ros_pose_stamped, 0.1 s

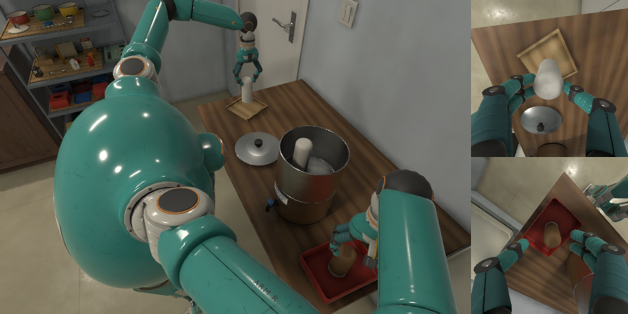R 379 -344 186, 0 0 -100, -68 73 0, 66, tips 0 -42 145, 12 41 147, -12 41 147. L 470 457 153, 0 0 -100, 99 -17 0, 39, tips 0 28 145, 12 -29 146, -12 -28 146. Base. Camera 56 -470 770, 24 63 -74, 93 -38 -3
right_pose: {position: {x: 0.3794, y: -0.3436, z: 0.1861}, orientation: {x: 0.366, y: -0.930, z: 0.000, w: 0.002}}
right_gripper: {position: 0.0659}
right_thumb: {thumb_x: 0.0000, thumb_y: -0.0420, thumb_z: 0.1453}
right_index: {index_x: 0.0115, index_y: 0.0407, index_z: 0.1465}
right_middle: {middle_x: -0.0115, middle_y: 0.0413, middle_z: 0.1467}
left_pose: {position: {x: 0.4704, y: 0.4568, z: 0.1531}, orientation: {x: 0.764, y: 0.645, z: 0.000, w: 0.001}}
left_gripper: {position: 0.0390}
left_thumb: {thumb_x: 0.0000, thumb_y: 0.0278, thumb_z: 0.1449}
left_index: {index_x: 0.0115, index_y: -0.0288, index_z: 0.1465}
left_middle: {middle_x: -0.0115, middle_y: -0.0279, middle_z: 0.1463}
base: {forward: 0.0000, left: 0.0000, turn_left: 0.000}

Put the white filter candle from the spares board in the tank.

right_pose: {position: {x: 0.3792, y: -0.3437, z: 0.1859}, orientation: {x: 0.366, y: -0.930, z: 0.000, w: 0.002}}
right_gripper: {position: 0.0660}
right_thumb: {thumb_x: 0.0000, thumb_y: -0.0423, thumb_z: 0.1453}
right_index: {index_x: 0.0115, index_y: 0.0411, index_z: 0.1465}
right_middle: {middle_x: -0.0115, middle_y: 0.0415, middle_z: 0.1468}
left_pose: {position: {x: 0.4693, y: 0.4539, z: 0.1841}, orientation: {x: 0.764, y: 0.645, z: 0.000, w: 0.001}}
left_gripper: {position: 0.0240}
left_thumb: {thumb_x: 0.0000, thumb_y: -0.0051, thumb_z: 0.1300}
left_index: {index_x: 0.0115, index_y: -0.0009, index_z: 0.1366}
left_middle: {middle_x: -0.0115, middle_y: -0.0010, middle_z: 0.1365}
base: {forward: -0.0001, left: 0.0000, turn_left: 0.000}
